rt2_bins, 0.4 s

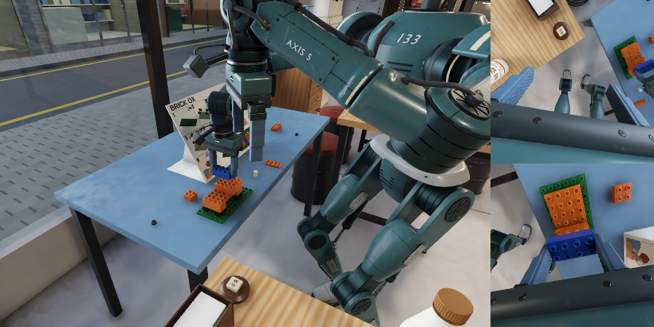R 506 -112 125, 0 0 -100, 69 -72 0, 63. L 512 169 359, 0 0 -100, 0 -100 0, 110. Base. Camera 633 614 575, -22 -84 -50, -97 26 0

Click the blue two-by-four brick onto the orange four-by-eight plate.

0 140 142 101 126 128 131 133 128 128 128 128 128 128 0 128 128 128
